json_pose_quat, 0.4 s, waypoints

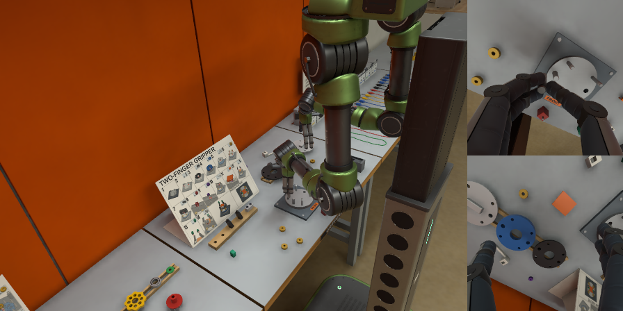R 438 -266 992, 0 0 -100, -71 71 0, 126, tips 0 -75 146, 12 74 147, -12 74 147. L 342 17 924, 1 1 -100, 43 -90 -1, 1, tips 0 9 145, 12 -9 147, -12 -9 147. Base. Camera -292 983 1883, 57 -60 -56, -76 -64 -10
{"right": {"position": [0.438, -0.266, 0.992], "rotation": [0.001, -0.383, 0.924, -0.001], "gripper": 0.126, "thumb": [0.000, -0.075, 0.146], "index": [0.012, 0.074, 0.147], "middle": [-0.012, 0.074, 0.147]}, "left": {"position": [0.342, 0.017, 0.924], "rotation": [0.005, -0.975, -0.221, -0.004], "gripper": 0.001, "thumb": [0.000, 0.009, 0.145], "index": [0.012, -0.009, 0.147], "middle": [-0.012, -0.009, 0.147]}, "base": [0.000, 0.000, 0.000]}

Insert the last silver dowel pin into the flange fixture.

{"left": {"position": [0.338, -0.093, 0.888], "rotation": [0.002, -0.995, -0.100, 0.000], "gripper": 0.000, "thumb": [0.000, 0.006, 0.144], "index": [0.012, -0.005, 0.145], "middle": [-0.012, -0.006, 0.147]}}
